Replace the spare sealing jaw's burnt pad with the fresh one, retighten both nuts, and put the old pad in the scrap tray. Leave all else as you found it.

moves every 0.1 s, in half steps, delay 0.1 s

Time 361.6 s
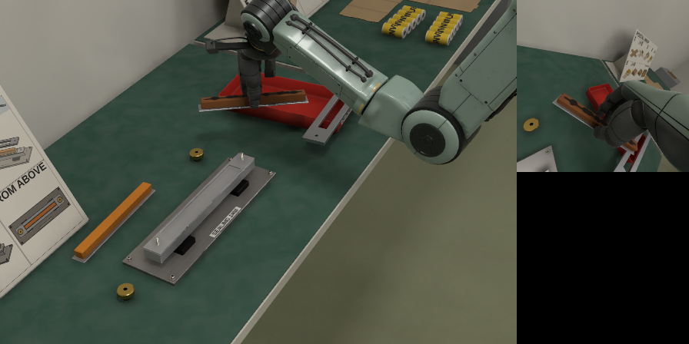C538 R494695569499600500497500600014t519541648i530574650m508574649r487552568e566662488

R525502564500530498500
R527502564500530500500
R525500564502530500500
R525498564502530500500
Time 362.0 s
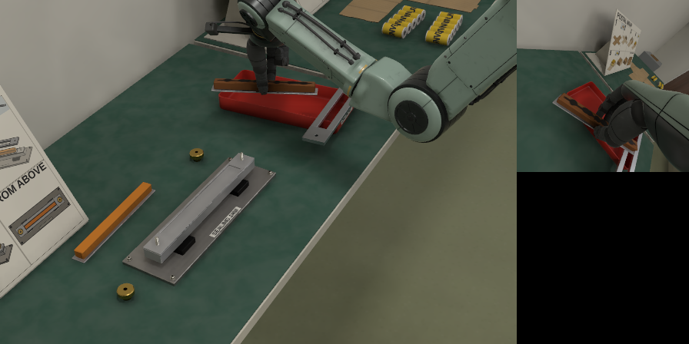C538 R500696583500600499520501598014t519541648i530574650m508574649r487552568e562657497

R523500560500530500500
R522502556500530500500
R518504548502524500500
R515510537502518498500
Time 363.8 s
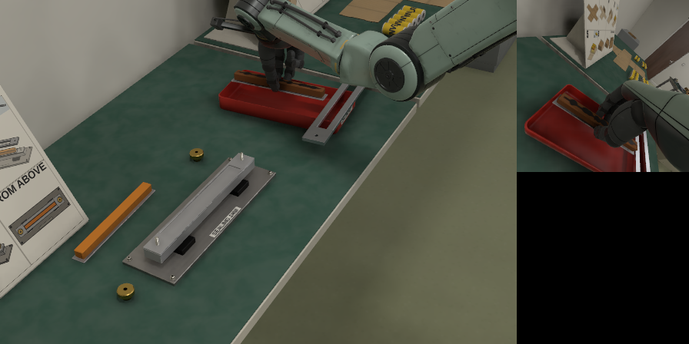C538 R506707599500600500545500589014t519541648i530573650m508574649r487552568e557648508

R500510500
R500510500500500500500
R500510500t501512496i500493498
R500510500
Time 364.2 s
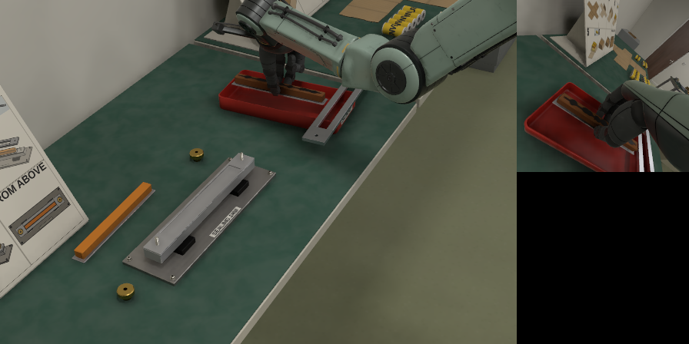C538 R506710599500600500545500589014t519541648i530573650m508574649r487552568e557648508

R500510500
R500508500
R500508498
R500510500
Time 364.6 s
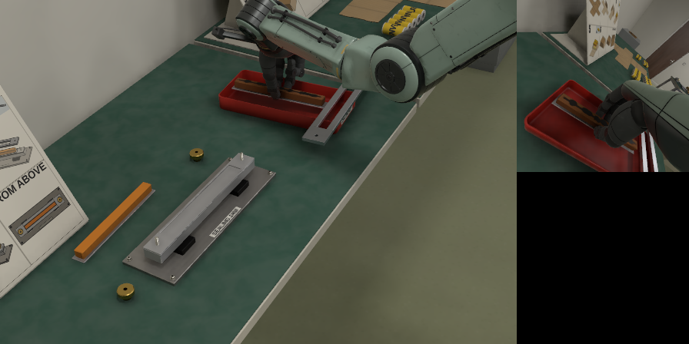C538 R506712599500600500545500589014t519540648i531573650m508574649r487552568e557648508

R500512500
R500508500
R500506500
R500506500
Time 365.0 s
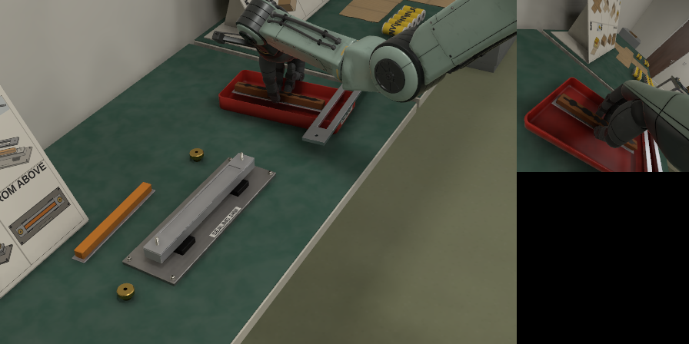C538 R506714599500600500545500589014t519540648i531573650m508574649r487552568e557648508

R500506500
R500504500
R500504500
hold
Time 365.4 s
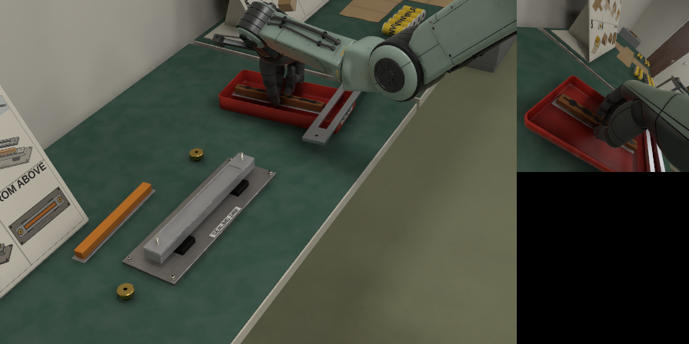C538 R506716599500600500545500589014t519540648i531573650m508574649r487552568e556648508

R500502500
hold
R500502500
hold
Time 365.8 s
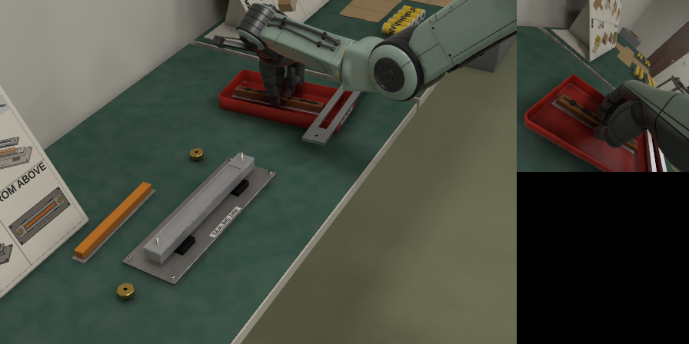C538 R506717599500600500545500589014t519540648i531573650m508574649r487552568e556647509

R500502500
R500504500
hold
R500498500
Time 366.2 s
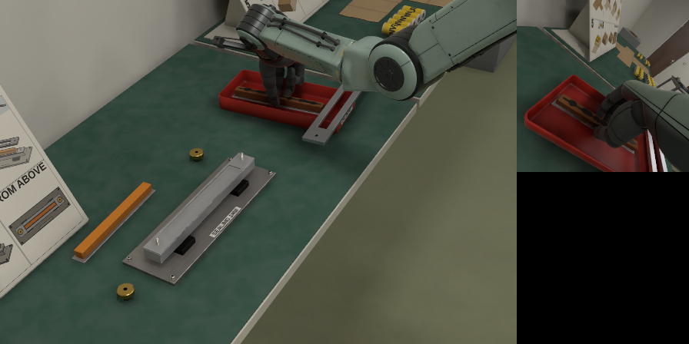C538 R506717599500600500545500589014t519540648i531573650m508574649r487552568e556647509

hold
R500500500
hold
hold
hold
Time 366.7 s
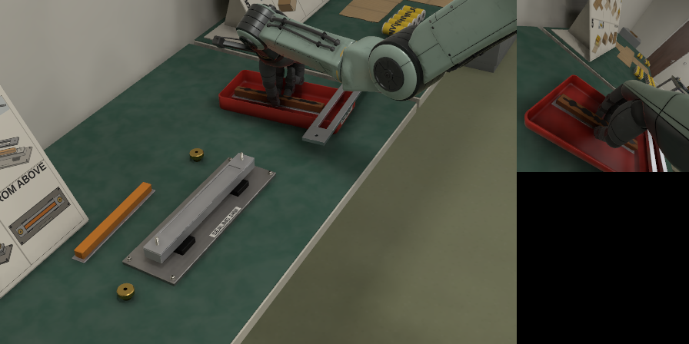C538 R506717599500600500545500589014t519540648i531573650m508574649r487552568e556647509

Rt501507498i499496499m500497499
Rt500501500i500499500m500499500
Rt500499500i500501500m500501500
hold
Rt500500499i500501500m500502500
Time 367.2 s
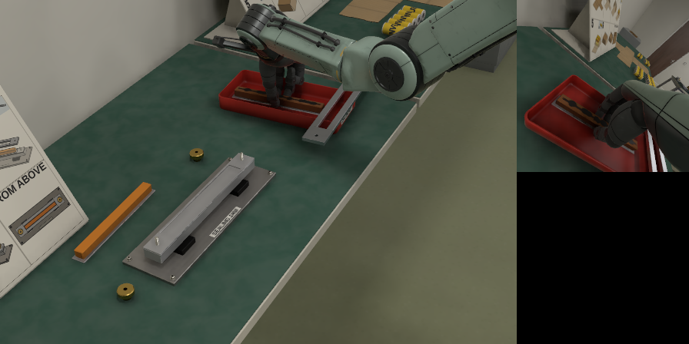C538 R506717599500600500545500589017t519538648i531574650m508575649r487552568e556647509

Rt500499500i500502500
Rt500499500m500502500
Rm500501500
Rt500497500i500503500m500502500r500499502
Rt500493500i500507500m500506500r500497507
Rt500492500r500497508
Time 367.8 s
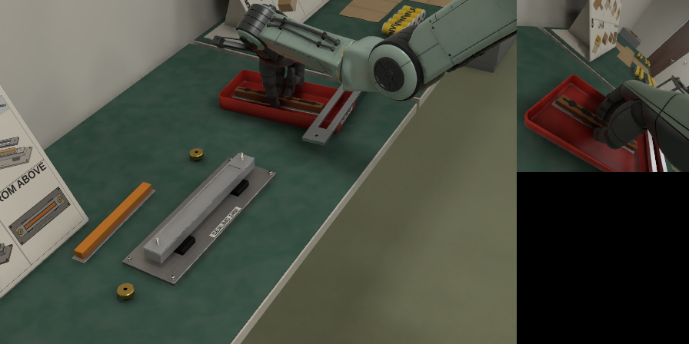C538 R506717599500600500545500589023t519536648i531577650m508578649r487552569e556647509

Ri500505500r500498508
Rm500502500r500499505
Rm500501501
Ri499500500r500500502
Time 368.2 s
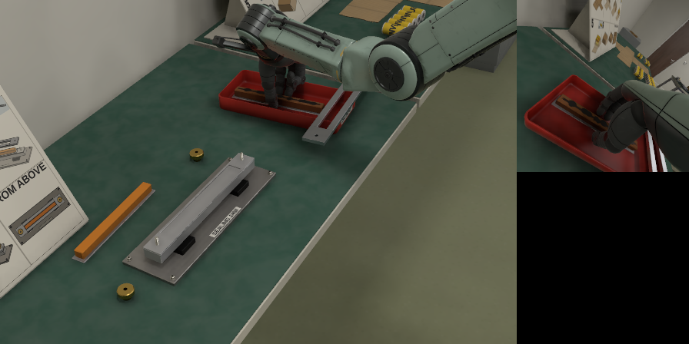C538 R506717599500600500545500589036t519529648i531583650m508583649r487548578e556647509

hold
Rt501500501
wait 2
R500494500
R500488500
R500482500500498500500
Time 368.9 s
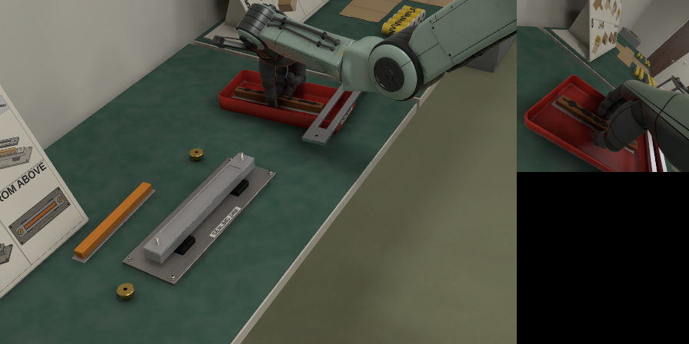C538 R506716599500600500545500589036t520529649i530583650m508584650r487549580e556648508

R500474500
R502468500
R500462500500498500500
R496452498
